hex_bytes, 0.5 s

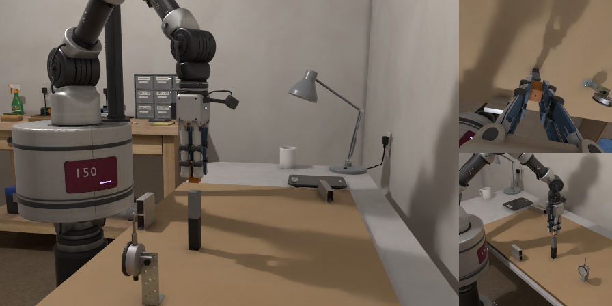R -76 182 903, 0 100 0, -21 0 -98, 22. Camera 373, 0 17 99, 100 -1 0

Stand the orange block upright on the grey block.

7F17FA86D800800800EA0
